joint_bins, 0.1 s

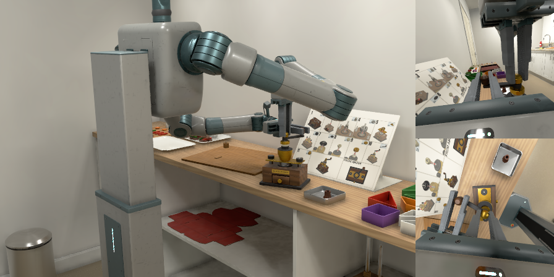R joints 62 30 -65 117 72 -109 157, 512 -117 204, 0 0 -100, -98 -21 0, 24. L joints 36 16 -50 80 122 -49 95, 591 -142 204, -2 -100 0, -100 2 0, 22. Torso joints 879. Base. Camera -842 -1400 607, 59 78 -22, 79 -61 -3

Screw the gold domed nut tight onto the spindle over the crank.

128 128 128 128 128 128 128 19 128 128 128 128 128 128 128 18 128 128 128 128
